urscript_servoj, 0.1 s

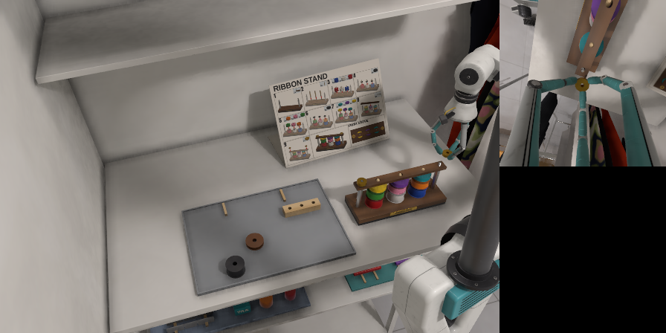R joints 100 87 -75 108 -85 108 -135, 409 -437 172, 0 0 -100, 92 -40 0, 23, tips 0 -19 199, 15 9 199, -15 9 199. Torso joints 258. Base. Camera -201 530 1133, 65 -31 -70, -49 -87 -7
servoj([1.7513, 1.5203, -1.3079, 1.8794, -1.4751, 1.8829, -2.3551])
rq_move(221)
set_thumb([0.000, -0.019, 0.199])
set_index([0.015, 0.009, 0.199])
set_middle([-0.015, 0.009, 0.199])
set_torso([0.258])
set_base([0.000, 0.000, 0.0000])

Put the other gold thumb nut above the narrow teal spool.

servoj([1.7475, 1.5219, -1.3096, 1.8832, -1.4791, 1.8763, -2.3542])
rq_move(244)
set_thumb([0.000, -0.008, 0.196])
set_index([0.003, -0.001, 0.194])
set_middle([-0.004, 0.000, 0.195])
set_base([0.000, 0.000, -0.0002])
